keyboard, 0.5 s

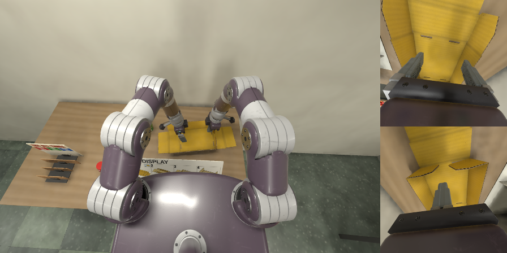R 116 819 455, -14 99 -1, 9 0 -100, 0. L -40 836 447, 19 98 1, -9 0 100, 94. Base. Camera 914, 0 86 50, 100 0 0

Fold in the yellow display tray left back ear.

R> a25 f26 w5 k1 j5 L> a49 r3 w23 k1 j7
